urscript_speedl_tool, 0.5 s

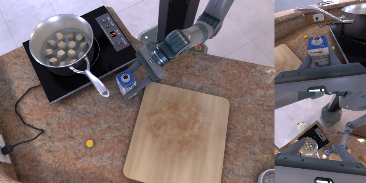R -133 381 677, 0 100 0, 97 0 -25, 128. L -79 802 358, -75 50 -43, -50 0 87, 56. Camera 1766, -3 92 40, 100 3 0

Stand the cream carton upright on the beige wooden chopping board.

speedl(in_tool([0.000, 0.000, 0.000, 0.00, 0.00, 0.00]), a=5) # right
rq_move(0) # right
speedl(in_tool([0.001, -0.001, -0.001, 0.00, 0.01, 0.00]), a=5) # left
rq_move(153) # left
